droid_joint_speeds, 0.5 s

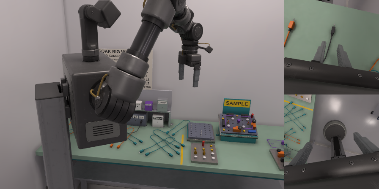R joints 153 -4 -135 101 -28 53 -160, 457 -29 558, 0 0 -100, 0 -100 0, 110. L joints 56 52 147 48 81 34 -137, 143 617 80, -36 -53 -77, -83 56 0, 30. Torso joints 921. Base. Camera -119 -993 883, 33 88 -33, 94 -35 0

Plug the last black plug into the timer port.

[0.00, 0.00, 0.00, 0.00, 0.00, 0.00, 0.00, 0.00, 0.01, -0.33, -0.24, 0.59, -0.22, -0.41, -0.48, 0.79, 0.000, 0.000, 0.000, 0.000]
